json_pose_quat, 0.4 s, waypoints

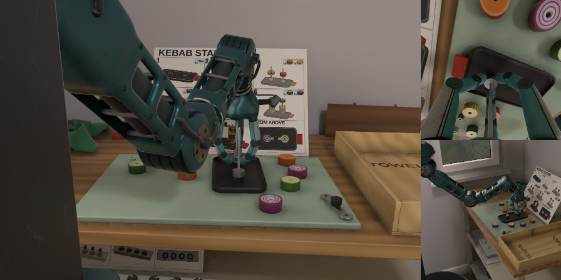R 609 -203 45, 1 0 -100, -99 14 -1, 19, tips 0 -18 152, 16 9 152, -15 9 153. Camera -232 -166 331, 96 3 -28, 3 -100 0
{"arm": {"position": [0.609, -0.203, 0.045], "rotation": [0.003, -0.656, 0.755, -0.002], "gripper": 0.019, "thumb": [0.000, -0.018, 0.152], "index": [0.016, 0.009, 0.152], "middle": [-0.015, 0.009, 0.153]}}

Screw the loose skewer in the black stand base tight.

{"arm": {"position": [0.609, -0.203, 0.046], "rotation": [0.003, -0.656, 0.754, -0.002], "gripper": 0.026, "thumb": [0.000, -0.022, 0.151], "index": [0.019, 0.011, 0.152], "middle": [-0.018, 0.011, 0.152]}}
